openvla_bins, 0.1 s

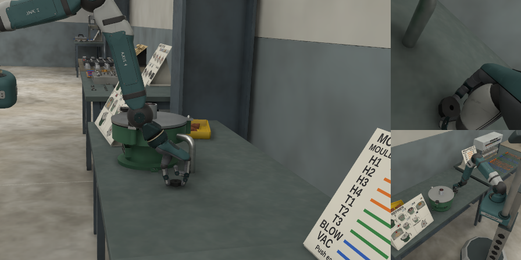R -58 158 1374, -5 97 22, 100 3 7, 18, tips 15 22 124, 15 66 126, 7 43 70. Base. Camera 482, 4 -97 -23

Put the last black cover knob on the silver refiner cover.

128 128 128 128 128 128 8 128 128 128 128 128 128 128 128 127 128 128 128
